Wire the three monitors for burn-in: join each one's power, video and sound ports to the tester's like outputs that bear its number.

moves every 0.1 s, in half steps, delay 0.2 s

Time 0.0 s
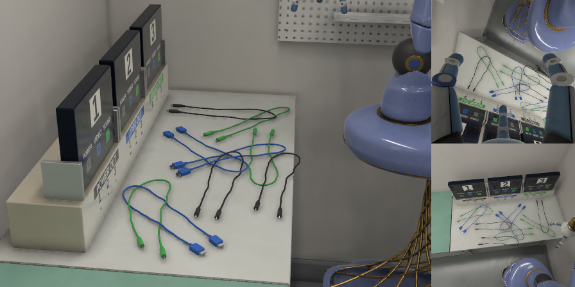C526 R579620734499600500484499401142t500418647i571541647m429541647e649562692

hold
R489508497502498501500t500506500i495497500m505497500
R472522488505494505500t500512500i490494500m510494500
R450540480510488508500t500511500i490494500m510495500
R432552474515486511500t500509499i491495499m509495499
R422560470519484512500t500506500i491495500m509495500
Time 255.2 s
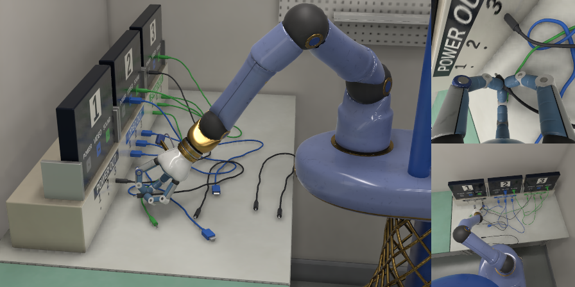C526 R458706603430571492570571507006t500491629i511505632m488505632e549598592

R465504499502526508500t500500502e512552456
R471504499501514506500t500499502e501538477
R475506500i481497485e492524492
R486504501t500499502m519496484e493512498
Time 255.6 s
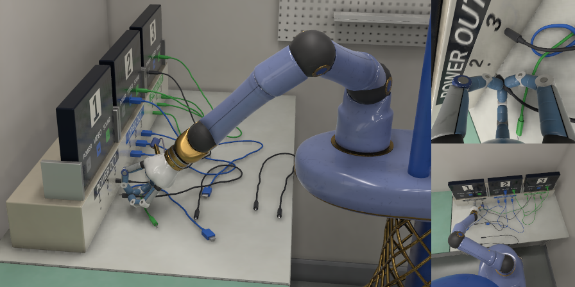C526 R449707604427568508567574493006t500491629i511505632m488505632e552609581

Re500504498
hold
hold
R495494503500502502500
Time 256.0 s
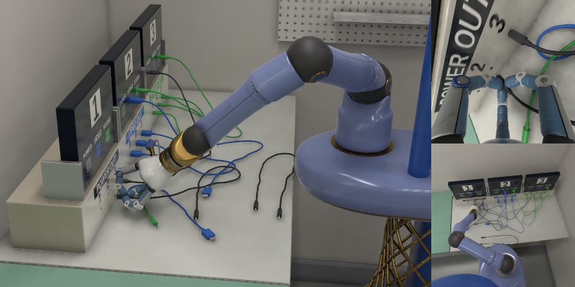C526 R447708604426567508567574492007t500490630i511505632m488505632e551612580

R489492507500504502500t500500501e501508496
R491494504
hold
hold
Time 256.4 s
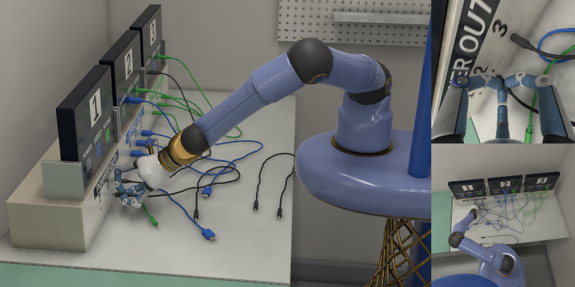C526 R445707605426566510566575492008t500489630i511505632m488505632e551612579

hold
R498500500500500502500
R496500501501498504500
R494500500e505518486
R492500502500500502500
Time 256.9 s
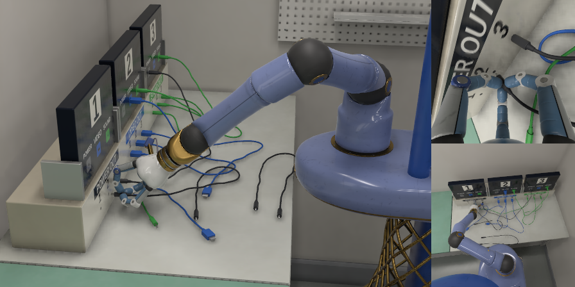C526 R445707605425566510565575492008t500489631i511505632m488505632e551613579

R492500502
R492498502i481497485
Rm520496484
R496500501
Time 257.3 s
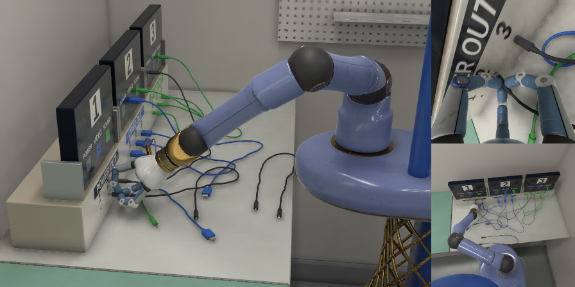C526 R443707605424565510564576492008t500489631i511505631m489505631e551616578

hold
R498500500t500500501
R498500500500500502500t500501500i478495480m522494480
R494500501500500508500t500502499i477494479m523494479e516536473
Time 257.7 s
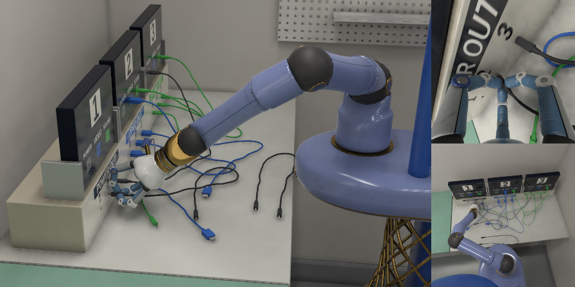C526 R443707605424565510564576492008t500489631i511506631m489505631e551616578

R490500502501500514500i478495481m522494480e523566459
R488500503502500518500t500503500i478495482e532584453
R486498501503500520500m522494481e529590460
R484498502502500516500t500502500m522494481e524576471
